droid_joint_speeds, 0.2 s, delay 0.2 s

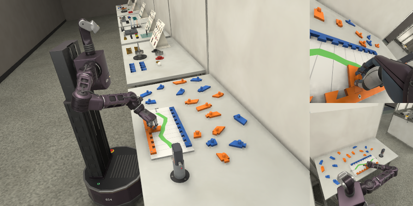R joints 85 82 -109 126 34 -61 90, 433 -327 28, 6 5 -100, 91 -42 4, 9, tips 12 27 105, 22 48 107, 5 49 105, -8 35 48, -17 32 45. Torso joints 605. Base. Camera 654 -1420 773, -15 87 -47, 99 10 -13

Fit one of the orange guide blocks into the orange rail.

[0.00, 0.00, 0.00, 0.00, 0.00, 0.00, 0.00, 0.59, 0.004, -0.034, -0.006, -0.005, 0.059, -0.006, 0.000, 0.044, -0.001, 0.002, -0.002, 0.018, 0.001, 0.000, 0.018, 0.000, 0.000, 0.000, 0.00]
